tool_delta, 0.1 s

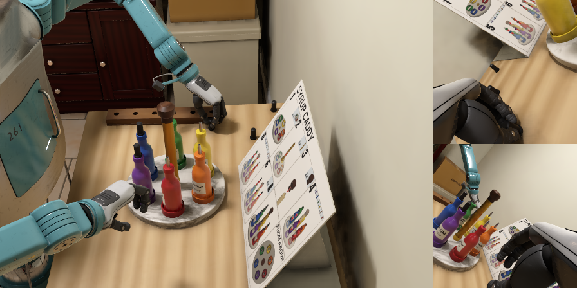R -194 833 790, 24 91 33, 55 -41 73, 30, tips 15 24 124, 24 69 125, 6 69 125. L -52 996 1298, 6 100 2, -90 4 43, 6, tips 16 -36 124, 24 -56 125, 7 -56 125. Base. Camera 1026, -2 64 77, 100 4 0

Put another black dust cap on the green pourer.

R500500500t500500500i500499500m500499500 L501499485500500500494t501492498i499504498m500504498 B500500500
